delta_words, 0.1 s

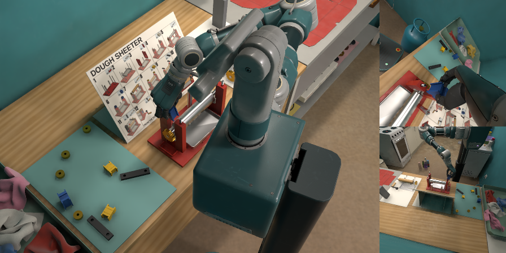R -62 1002 825, -5 96 27, -61 18 -77, 23, tips 16 27 124, 24 64 126, 7 64 125, -10 42 56, -22 42 51. Base. Camera 1220, 0 80 60, 100 0 0

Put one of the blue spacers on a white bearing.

R right 1 down 3 away 1 close 15t502516496i499492497m500492497r500499501l501499501 B500500500
